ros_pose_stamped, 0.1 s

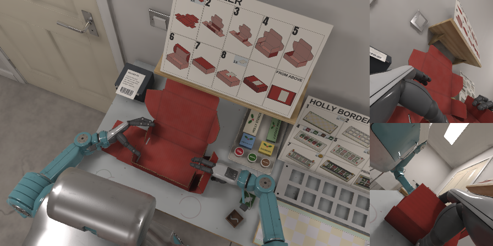R 397 -112 930, -2 71 -71, -2 71 71, 96, tips 16 -12 123, 21 104 125, 4 106 125. L 410 132 942, 5 -99 -12, -97 -2 -25, 96, tips 16 12 121, 21 -106 124, 4 -106 125. Base. Camera 24 -215 2281, 35 17 -92, 44 -90 0
right_pose: {position: {x: 0.3966, y: -0.1122, z: 0.9300}, orientation: {x: 0.012, y: -0.924, z: -0.382, w: 0.004}}
right_gripper: {position: 0.0960}
right_thumb: {thumb_x: 0.0156, thumb_y: -0.0121, thumb_z: 0.1229}
right_index: {index_x: 0.0209, index_y: 0.1044, index_z: 0.1247}
right_middle: {middle_x: 0.0041, middle_y: 0.1063, middle_z: 0.1254}
left_pose: {position: {x: 0.4096, y: 0.1317, z: 0.9422}, orientation: {x: 0.475, y: -0.578, z: 0.535, w: 0.393}}
left_gripper: {position: 0.0960}
left_thumb: {thumb_x: 0.0157, thumb_y: 0.0118, thumb_z: 0.1210}
left_index: {index_x: 0.0208, index_y: -0.1059, index_z: 0.1241}
left_middle: {middle_x: 0.0038, middle_y: -0.1062, middle_z: 0.1251}
base: {forward: 0.0000, left: 0.0000, turn_left: 0.000}

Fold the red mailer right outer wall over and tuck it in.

right_pose: {position: {x: 0.3966, y: -0.1123, z: 0.9300}, orientation: {x: 0.012, y: -0.924, z: -0.382, w: 0.004}}
right_thumb: {thumb_x: 0.0154, thumb_y: -0.0124, thumb_z: 0.1235}
right_index: {index_x: 0.0210, index_y: 0.1060, index_z: 0.1237}
right_middle: {middle_x: 0.0042, middle_y: 0.1057, middle_z: 0.1255}
left_pose: {position: {x: 0.4097, y: 0.1317, z: 0.9422}, orientation: {x: 0.474, y: -0.578, z: 0.536, w: 0.393}}
left_thumb: {thumb_x: 0.0147, thumb_y: 0.0088, thumb_z: 0.1220}
left_index: {index_x: 0.0207, index_y: -0.1054, index_z: 0.1244}
left_middle: {middle_x: 0.0039, middle_y: -0.1062, middle_z: 0.1254}
